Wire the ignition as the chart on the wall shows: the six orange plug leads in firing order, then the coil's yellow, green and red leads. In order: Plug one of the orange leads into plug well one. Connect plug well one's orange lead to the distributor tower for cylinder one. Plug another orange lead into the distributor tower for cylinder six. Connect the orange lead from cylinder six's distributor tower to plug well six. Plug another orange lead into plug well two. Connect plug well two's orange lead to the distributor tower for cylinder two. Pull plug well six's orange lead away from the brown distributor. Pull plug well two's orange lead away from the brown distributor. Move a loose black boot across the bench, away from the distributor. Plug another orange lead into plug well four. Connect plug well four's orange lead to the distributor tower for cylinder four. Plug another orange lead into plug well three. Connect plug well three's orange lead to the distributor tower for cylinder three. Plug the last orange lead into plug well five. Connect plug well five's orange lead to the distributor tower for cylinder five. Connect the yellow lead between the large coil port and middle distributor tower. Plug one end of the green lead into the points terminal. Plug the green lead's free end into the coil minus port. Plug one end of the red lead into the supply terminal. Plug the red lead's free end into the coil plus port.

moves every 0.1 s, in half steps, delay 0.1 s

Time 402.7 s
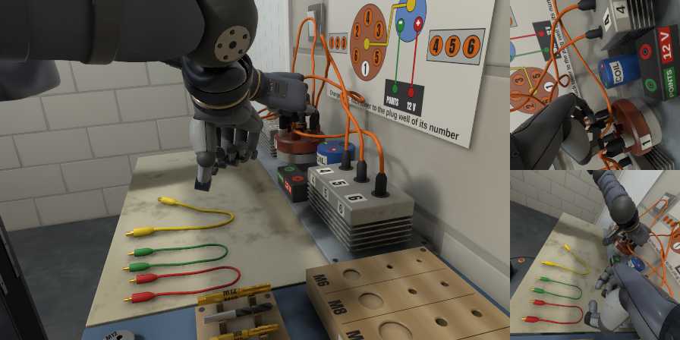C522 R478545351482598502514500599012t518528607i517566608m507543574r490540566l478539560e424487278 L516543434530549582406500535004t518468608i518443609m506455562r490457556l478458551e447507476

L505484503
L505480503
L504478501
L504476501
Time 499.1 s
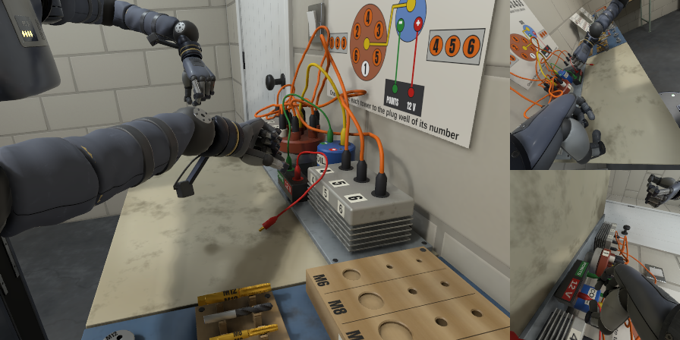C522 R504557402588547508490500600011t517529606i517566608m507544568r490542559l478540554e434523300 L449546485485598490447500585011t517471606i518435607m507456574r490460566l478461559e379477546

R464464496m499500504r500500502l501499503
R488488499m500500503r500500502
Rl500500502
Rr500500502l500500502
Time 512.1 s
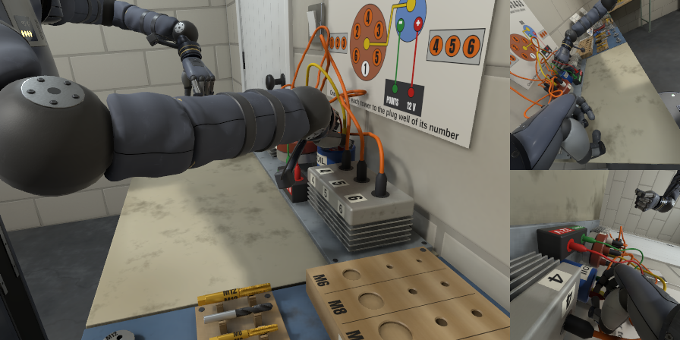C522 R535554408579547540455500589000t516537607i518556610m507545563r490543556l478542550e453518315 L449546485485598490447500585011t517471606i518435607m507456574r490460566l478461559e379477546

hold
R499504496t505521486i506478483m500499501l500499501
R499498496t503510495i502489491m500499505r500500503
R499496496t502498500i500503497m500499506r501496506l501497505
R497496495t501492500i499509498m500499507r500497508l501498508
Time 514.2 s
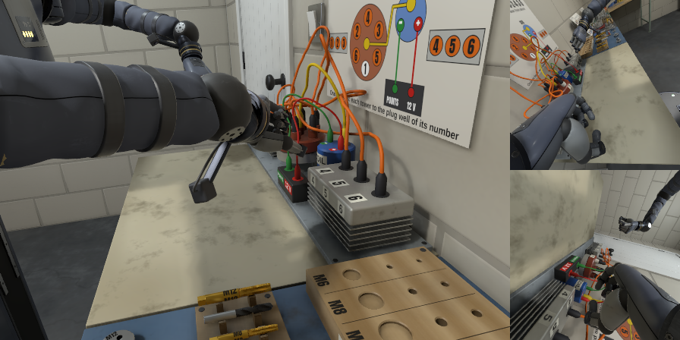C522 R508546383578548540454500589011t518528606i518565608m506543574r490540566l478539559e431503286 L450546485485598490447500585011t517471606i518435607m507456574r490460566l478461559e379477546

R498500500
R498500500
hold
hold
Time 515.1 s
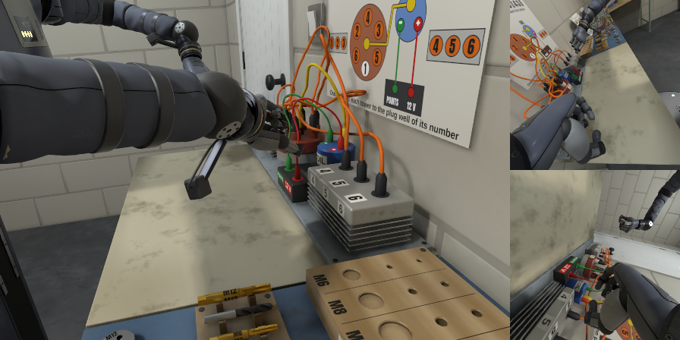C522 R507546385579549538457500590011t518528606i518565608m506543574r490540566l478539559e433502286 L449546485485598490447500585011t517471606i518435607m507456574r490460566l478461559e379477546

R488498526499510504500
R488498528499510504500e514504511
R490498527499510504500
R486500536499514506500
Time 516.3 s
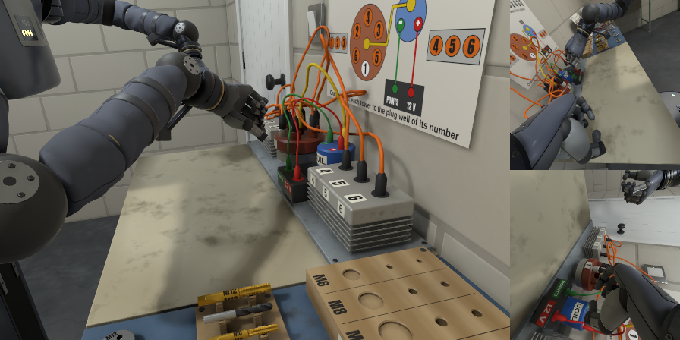C522 R499550415577564500500500600011t518528606i518565608m506543574r490540566l478539559e438535318 L449546485485598490447500585011t517471606i518435607m507456574r490460566l478461559e379476546

R532552505
R531548500500500500500
R529540498
R525530499
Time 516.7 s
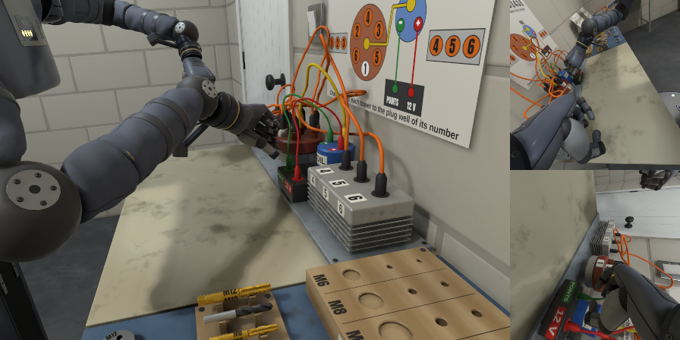C522 R505560416576565498502500600011t518528606i518565608m506543574r490540566l478539559e438537321 L450546485485598490447500585011t517471606i518435607m507456574r490460566l478461559e379476546

R520522500
R516518499
R510512500
hold
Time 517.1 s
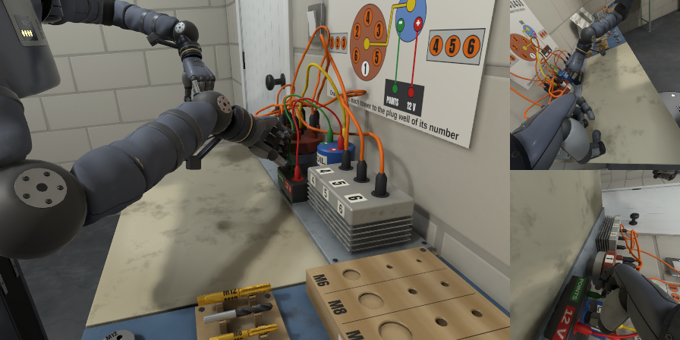C522 R510566416576564498502500600011t518528606i518565608m506543574r490540566l478539559e439537322 L449546485485598490447500585011t517471606i518435607m507456574r490460566l478461559e379476546

hold
R500500498t500501500i500499500
Rt500504500i501495500
Rt500504500
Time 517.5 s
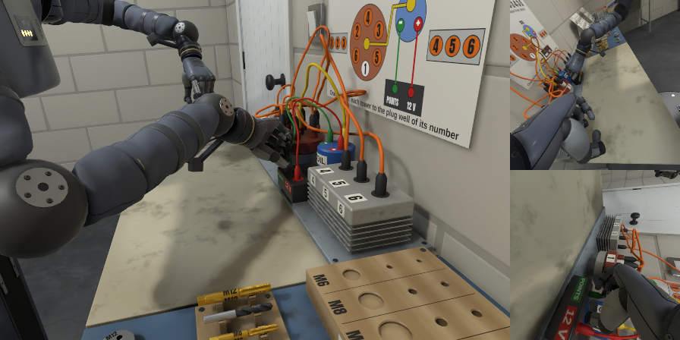C522 R511566416576564498502500600010t518529606i518565608m506543574r490540566l478539559e439537322 L449546485485598490447500585011t517471606i518435607m507456574r490460566l478461559e379476546

Rt500504500i500495500
Ri500495500
Rt500502500i500495500
Rt500502500i500500499
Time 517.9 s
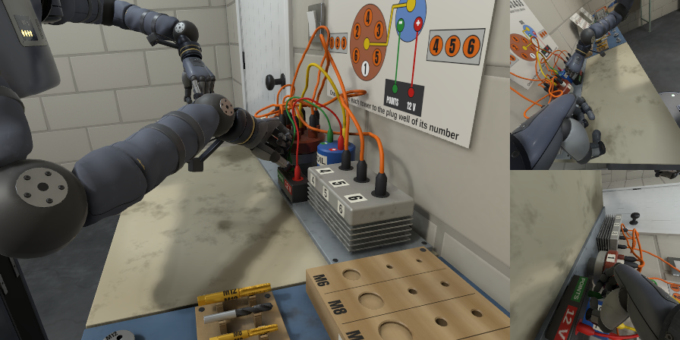C522 R511566416576564498502500600003t518534606i518559608m506543575r490540566l478539559e439537322 L449546485485598490447500585011t517471606i518435607m507456574r490460566l478461559e379476546

Rt500503500i500501499
Rt500503500
Rt500503500
Rt500503500
Rt500498500i500499500
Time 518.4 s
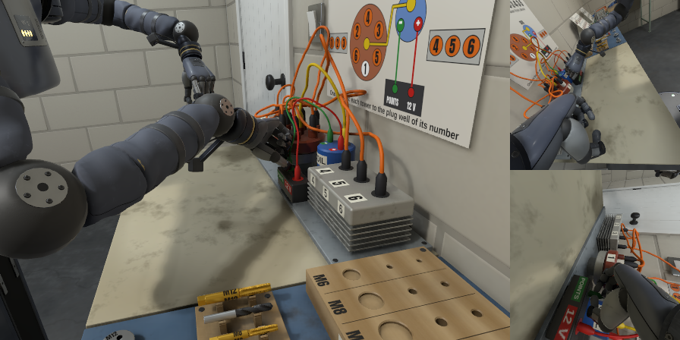C522 R511566416576564498502500600000t518537607i518560608m506543575r490540566l478539559e439537322 L449546485485598490447500585011t517471606i518435607m507456574r490460566l478461559e379476546

Rt500505496i501493497m500500498r500500498l501500499
Rt501509494i502489495m500500497r500500497l501500497
Rm500500497r500500497
Rt501510494m500500497r500500497l501500497
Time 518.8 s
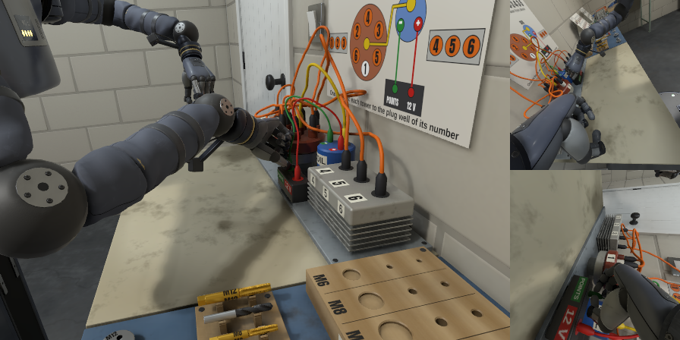C522 R511566416576564498502500600000t518537606i518559608m506543572r490540563l479539557e439537322 L449546485485598490447500585011t517471606i518435607m507456574r490460566l478461559e379476546

Ri502489494m500500497r500500497
Rt501511494m500500497r500500497l500500498
Rt501512493i502488493m500500497r500500497l500500498
Rm501500497l500501498
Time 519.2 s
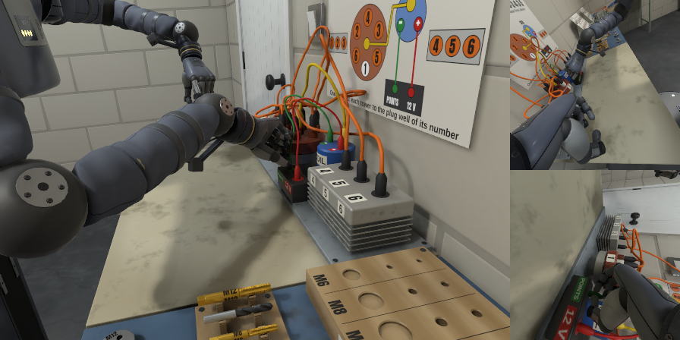C522 R511566416576564498502500600000t518537606i518559608m506543568r490540560l479539554e439537322 L449546485485598490447500585011t517471606i518435607m507456574r490460566l478461559e379476546

Rm501500497r500501498l500501498
R502502500t502513492i503487492m500500497r500501498
R503506503l500501499
R502508502t501515491i502485491m500501498r500501499l500501499
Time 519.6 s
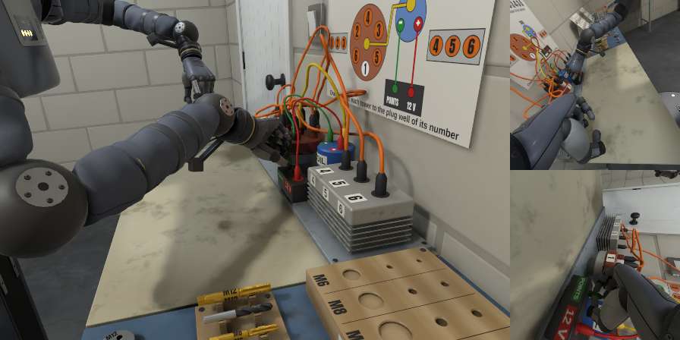C522 R511566416577564499502500600000t518537606i521559608m506543564r490541557l478541552e439537322 L449546485485598490447500585011t517471606i518435607m507456574r490460566l478461559e379476546

R500510498t502517490i501484490
R501510496t503519487i501482488m500501499r500501499
R503508495t504521485i502480486r499501499
R505506497t505523484i505479485r499501499
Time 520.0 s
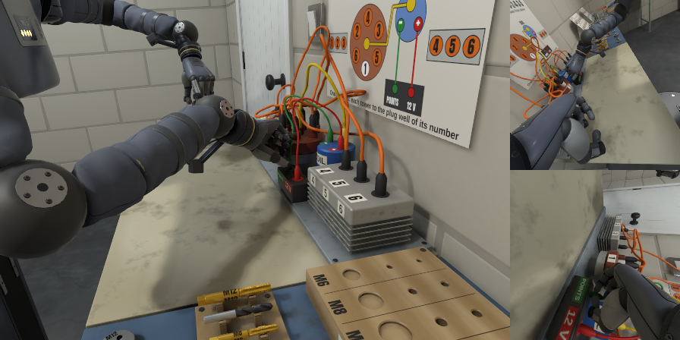C522 R511567416577564499502500600000t516537606i518559608m506545563r490542556l478541551e439537322 L449546485485598490447500585011t517471606i518435607m507456574r490460566l478461559e379476546

R506508499r500502499
hold
R506510501
R504510501
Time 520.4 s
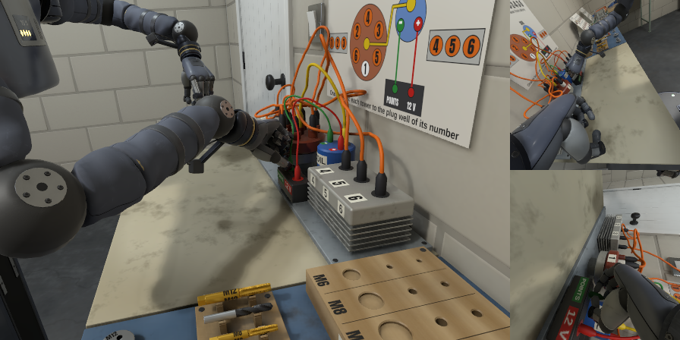C522 R511567416577564499502500600000t516537606i518559607m506545563r490543556l478541551e439537322 L449546485485598490447500585011t517471606i518435607m507456574r490460566l478461559e379476546

R502510498
hold
R504510499
hold
hold
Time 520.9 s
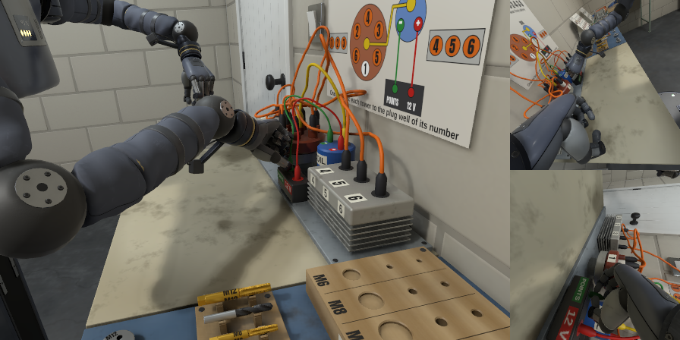C522 R511567416577564499502500600000t516537606i518559607m506545563r490543556l478541551e439537322 L449546485485598490447500585011t517471606i518435607m507456574r490460566l478461559e379476546

hold
R502512500
R500512500
R498512500
R498514498
hold
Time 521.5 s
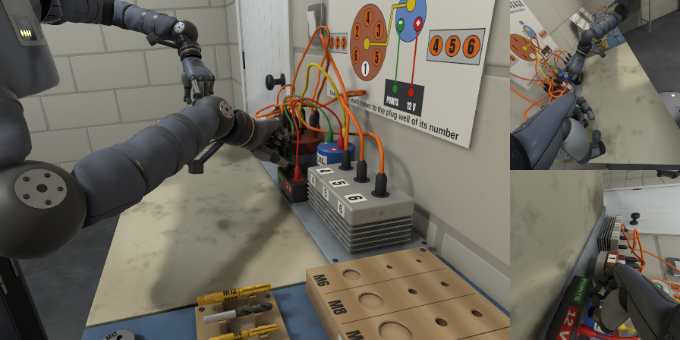C522 R511567416577564499502500600000t516537606i518559608m506545563r490543556l478541551e438537322 L449546485485598490447500585011t517471606i518435607m507456574r490460566l478461559e379476546

R500516498
hold
hold
hold
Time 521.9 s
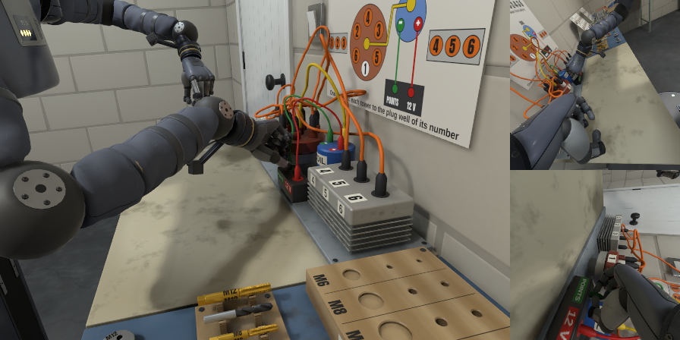C522 R511567416577564499502500600000t516537606i518559608m506545563r490543556l478541551e438537322 L449546485485598490447500585011t517471606i518435607m507456574r490460566l478461559e379476546

R500502500
R498490502
R500488502
hold
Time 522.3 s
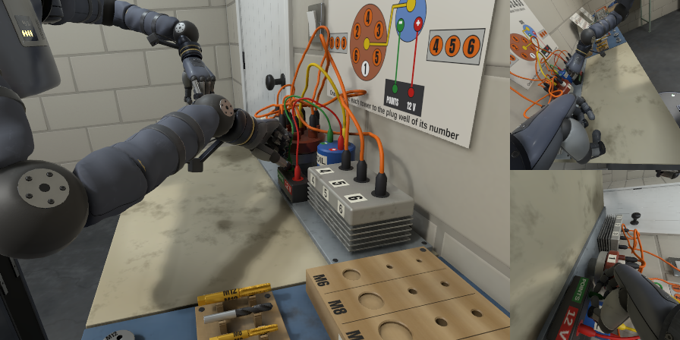C522 R511566416576565498502501600000t518537607i518558608m506545563r490543556l478541551e439537322 L450546485485598490447500585011t517471606i518435607m507456574r490460566l478461559e379476546

hold
R497492503
Ri505479485
R498496498t502517489i504485490m500500502r500499502l500500501
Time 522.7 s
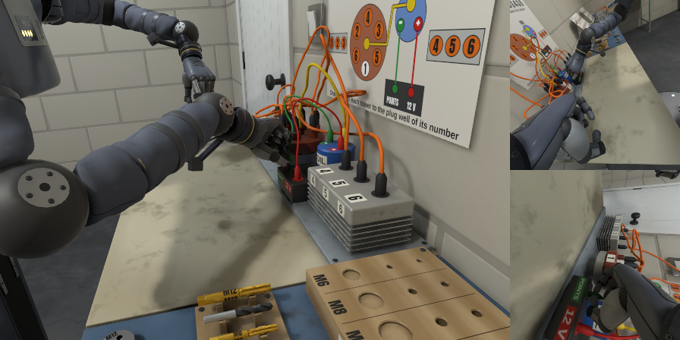C522 R511566416576565498502501600000t518537607i518558608m506545563r490543556l478541551e439537322 L450546485485598490447500585011t517471606i518435607m507456574r490460566l478461559e379476546

R497498493t500505496i501497496m500499507r500498505l500499503
R497498493t499494499i499506499m500500508r500496507l501498507
R495496495t499491500i499507500m500499508r500498507
R484486497t499490502i499507501m500500505
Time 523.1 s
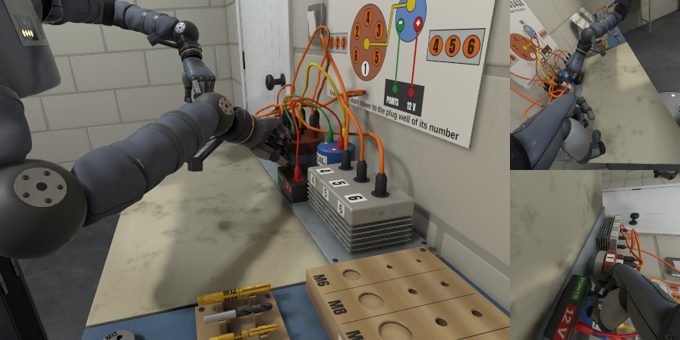C522 R510565415577564499502500600006t518532606i518563607m506544571r490540563l479539557e438537321 L449546485485598490447500585011t517471606i518435607m507456574r490460566l478461559e379476546

R474472498t500496500i500503500m500500502r500501503l500500502
R463456500m500500501
R457442501i500499500
R451430502
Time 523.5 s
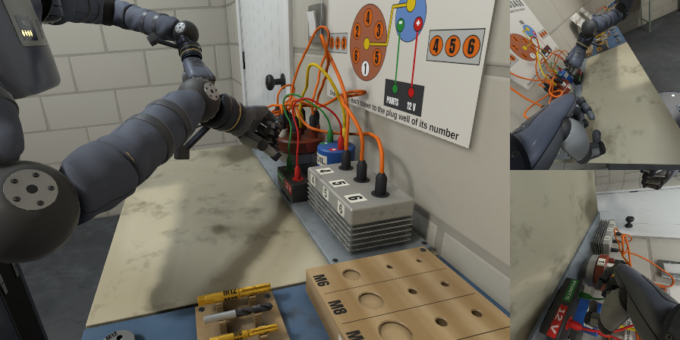C522 R504558415576564499502500600011t518528606i518566607m506544574r490541566l479539559e438536320 L450546485485598490447500585011t517471606i518435607m507456574r490460566l478461559e379476546

R451430502
R467456499
hold
R500498500
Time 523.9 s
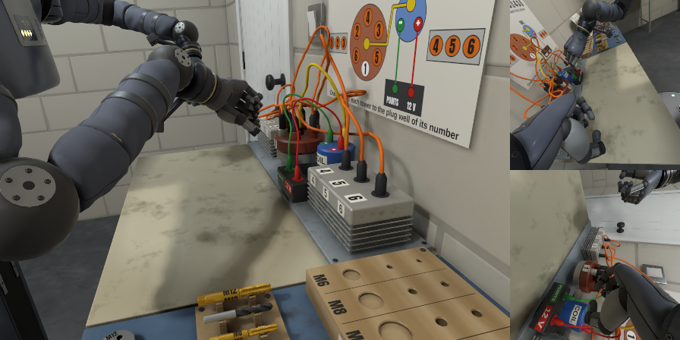C522 R496546415576564498502500600011t518528606i517565608m506543574r490541566l479539559e439535319 L449546485485598490447500585011t517471606i518435607m507456574r490460566l478461559e379476546

hold
R502504500
R514520503
R528538504
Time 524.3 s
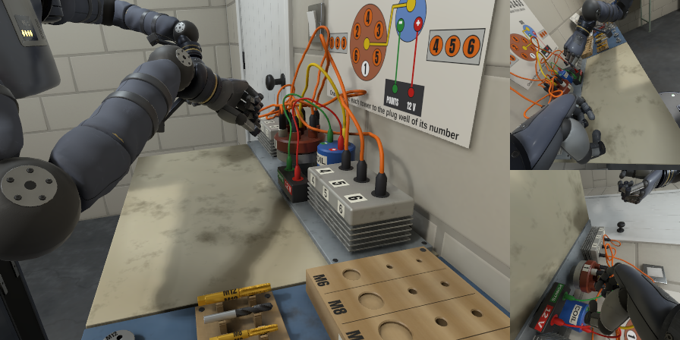C522 R497548416576564498502500600011t518528606i517565608m506543574r490541566l479539559e439535319 L449546485485598490447500585011t517471606i518435607m507456574r490460566l478461559e379476546

R534550503
R535552501
R533548501
R529542498
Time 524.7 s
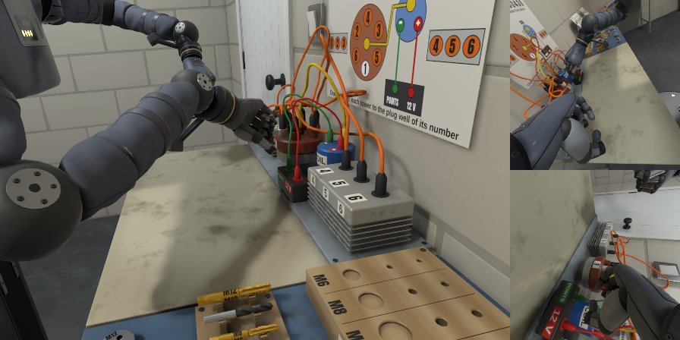C522 R504557416576565498502500600011t518528606i517565608m506543574r490541566l479539559e438536320 L450546485485598490447500585011t517471606i518435607m507456574r490460566l478461559e379476546

R525534499
R520528500
R518522500
R516516499
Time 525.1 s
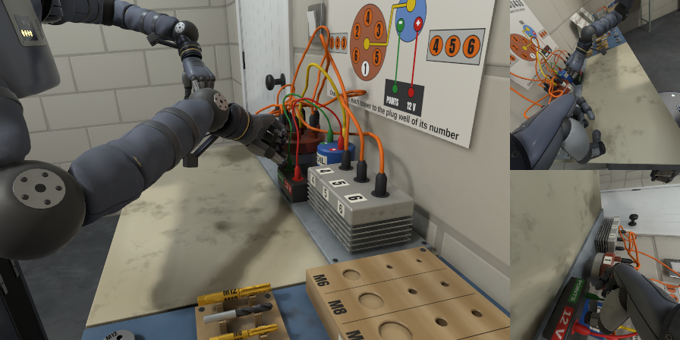C522 R510565416576565498502500600011t518528606i517565608m506543574r490541566l479539559e438537322 L449546485485598490447500585011t517471606i518435607m507456574r490460566l478461559e379476546

R510508500
hold
hold
Rt500504500i501496500
Rt500505500i501495500
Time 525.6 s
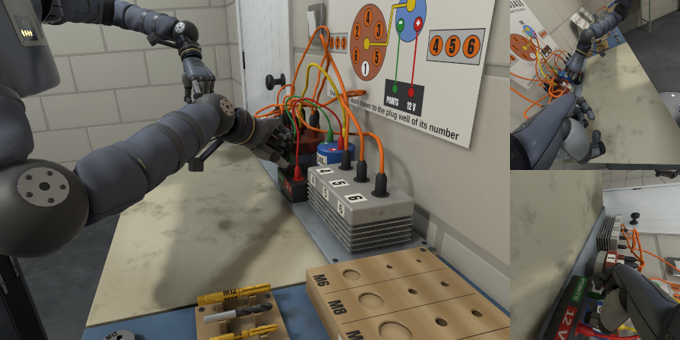C522 R511566416576564498502500600011t518528606i517565608m506543574r490541566l479539559e439537322 L449546485485598490447500585011t517471606i518435607m507456574r490460566l478461559e379476546

Ri501495500
Ri500495500
Rt500501500i500495500
Rt499502500i500495500
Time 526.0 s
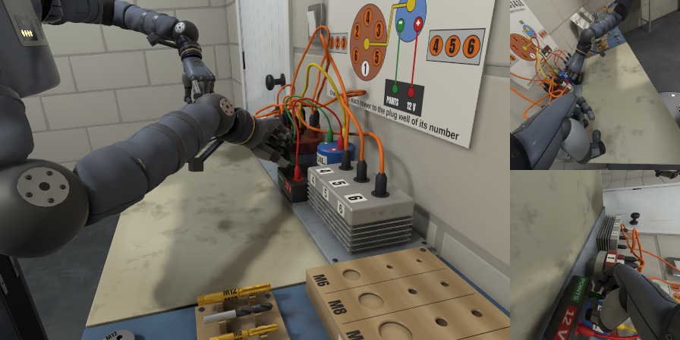C522 R511566416576564498502500600003t518533606i518559608m506543574r490541566l479539559e439537322 L449546485485598490447500585011t517471606i518435607m507456574r490460566l478461559e379476546

Rt500503500i500500499
Rt500503500i500501499
Rt500503498i501494497
Rt502511493i503486492m500500497r500500497l500500498
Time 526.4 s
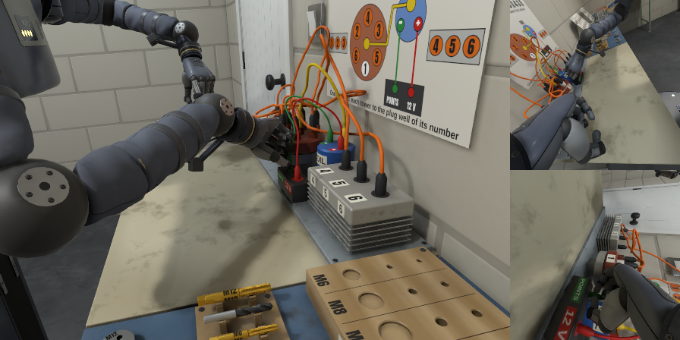C522 R511566416576564498502500600000t518536606i518558608m506543574r490541566l479539559e439537322 L449546485485598490447500585011t517471606i518435607m507456574r490460566l478461559e379476546

Rt503519487i505479486
Rt503522485i505478484m500500497r500500497l501500497
Rt502518488i504481487m500500497r500500497
Rt501514491i503484490m500500497l501501498
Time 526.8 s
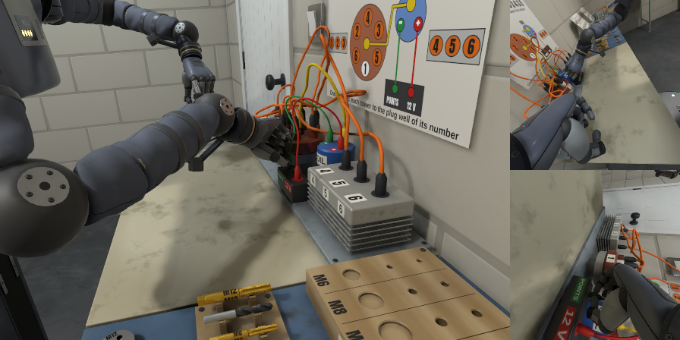C522 R511566416576564498502500600000t518535606i518557608m507544571r490541563l479539557e439537322 L449546485485598490447500585011t517471606i518435607m507456574r490460566l478461559e379476546

Rt501511493i503486492m500500497r500500497l500501498
Rt502514492i503484491m500500497l500500498
Rt502516490i504482489m500500497r500500497l500500498
Rt503520487i505480486m500500497l500501498
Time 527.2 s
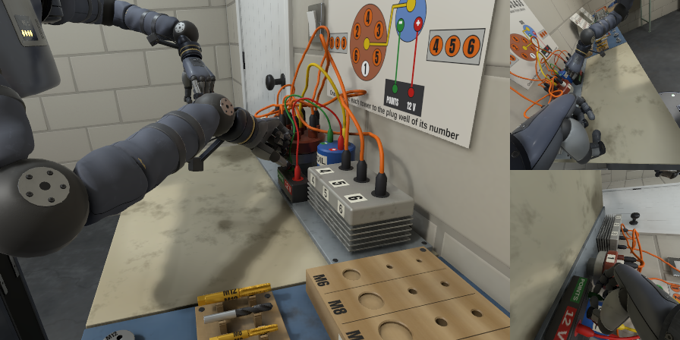C522 R511566416576564498502500600000t518535606i518557609m507544567r491540559l479540554e439537322 L449546485485598490447500585011t517471606i518435607m507456574r490460566l478461559e379476546

R498498498t502522485i505478483m500500497r499501498l500501498
R497496497t503523484i506477482m500501498l500501498
R497494497r500501499
R497492497t503524484m500501499r500501499
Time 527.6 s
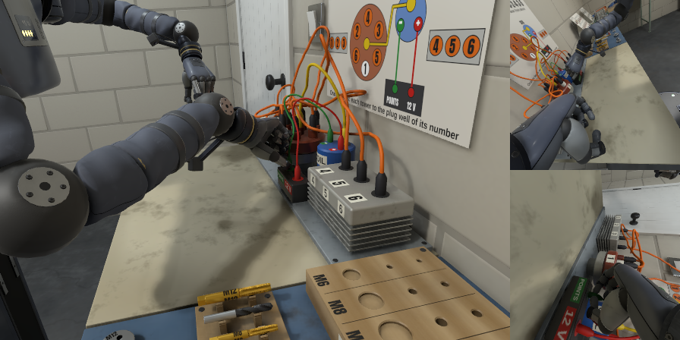C522 R510566416576565498502500600000t518535607i518557609m507544563r490541557l478541551e439537322 L450546485485598490447500585011t517471606i518435607m507456574r490460566l478461559e379476546

R496490499
R498488500
R498488500t503524482i506475481r500501499
R498488500
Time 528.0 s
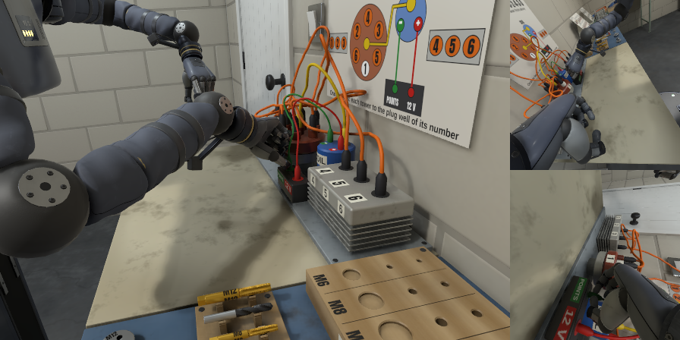C522 R510566416576565498502501600000t518536607i518557609m507545563r490542556l478542551e439537322 L450546485485598490447500585011t517471606i518435607m507456574r490460566l478461559e379476546

hold
hold
hold
R496490499
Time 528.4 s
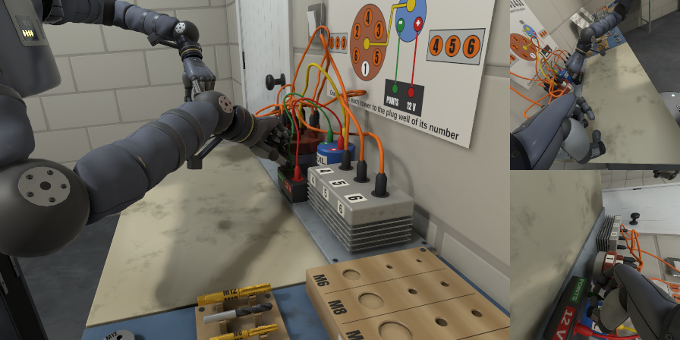C522 R510565416576565498502501600000t518536608i518557610m507545563r490543556l478542551e439537322 L450546485485598490447500585011t517471606i518435607m507456574r490460566l478461559e379476546

R494490501
Rt503525481i506474479
R495492503
R497492503
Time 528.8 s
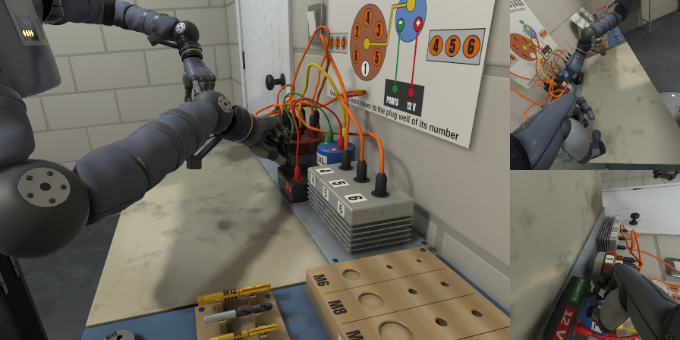C522 R510565416576565498502501600000t518536608i518557610m507545563r490543556l478542551e439537322 L450546485485598490447500585011t517471606i518435607m507456574r490460566l478461559e379476546

R500492502
R500492500
R498492500
hold
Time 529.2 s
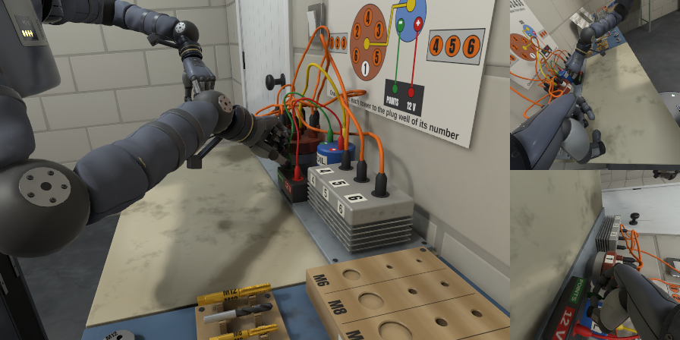C522 R510565416576565498502501600000t518536608i519556611m507545563r490543556l478542551e439537322 L450546485485598490447500585011t517471606i518435607m507456574r490460566l478461559e379476546

R496494499
hold
hold
R498494500
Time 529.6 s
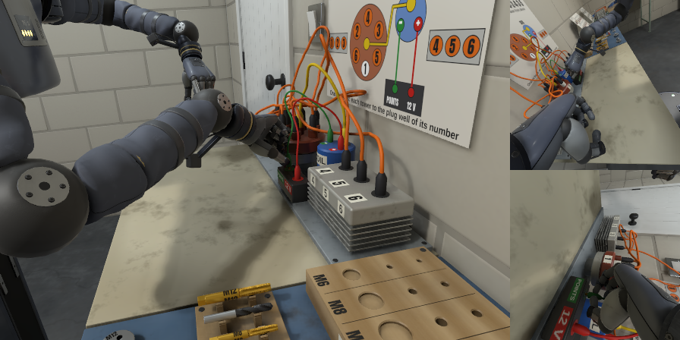C522 R510564416577564498502500600000t518536608i518556611m507545563r490543556l478542551e439537322 L450546485485598490447500585011t517471606i518435607m507456574r490460566l478461559e379476546

R498490500t503524483i506475480
R498486500
R498486500t502521486i505478483
R500488500t502517489i504482487m500501499r499501499l500501499
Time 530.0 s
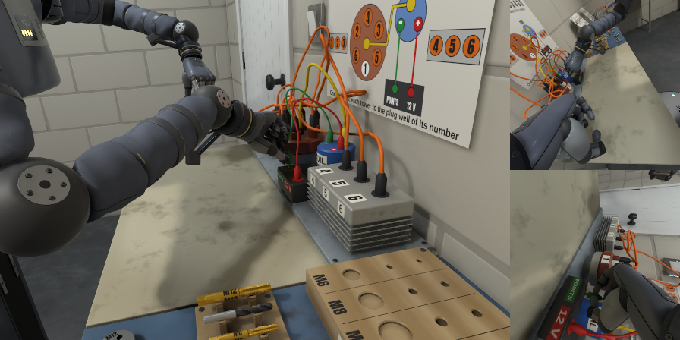C522 R510562417577564498502500600000t518536608i518556611m507545563r490543556l478542551e440536322 L449546485485598490447500585011t517471606i518435607m507456574r490460566l478461559e379476546

R500490500t501513492i503485490
hold
Rm500499500
hold
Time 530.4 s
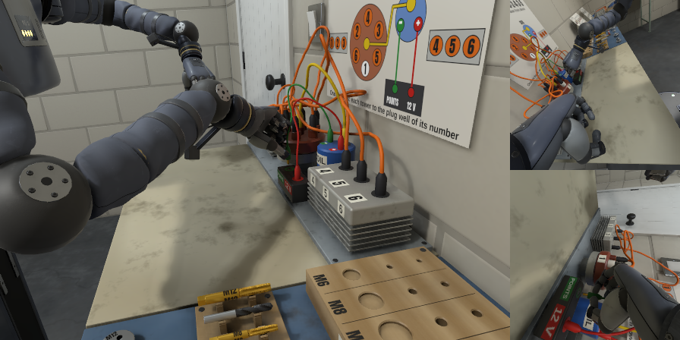C522 R510560417576564498502500600001t518535607i519556611m507546562r489543555l478543550e440536322 L449546485485598490447500585011t517471606i518435607m507456574r490460566l478461559e379476546

hold
hold
R504508501
R505514503
R503512503
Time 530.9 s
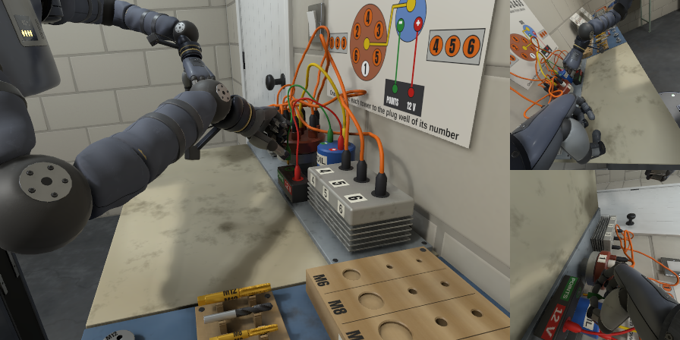C522 R510562417576564498502500600000t518535607i519556611m507545562r489543555l478543550e440536322 L449546485485598490447500585011t517471606i518435607m507456574r490460566l478461559e379476546

R502508502
R500506500
R498506500
R498506498
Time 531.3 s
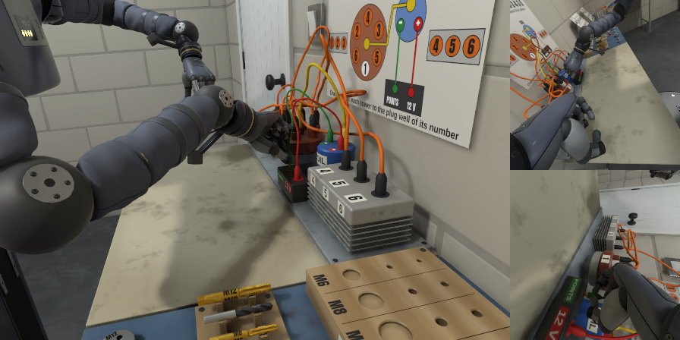C522 R510563417576564498502500600000t518535607i519556611m507545562r489543555l478543550e440536323 L449546485485598490447500585011t517471606i518435607m507456574r490460566l478461559e379476546

R499504496
R501506494
R501506494t501515492i502484489m500500501r500500501l500499501
R501506496t502517490i503481487
